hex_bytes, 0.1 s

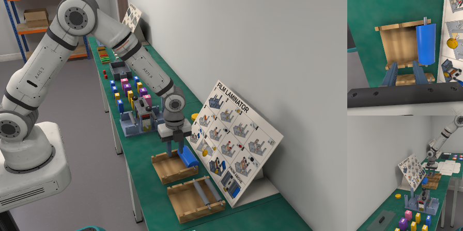R -11 679 800, 0 100 0, 94 0 34, 33. Base. Camera 789, -1 55 84, 100 3 0

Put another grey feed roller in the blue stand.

6D684882A800800800B3A800800800
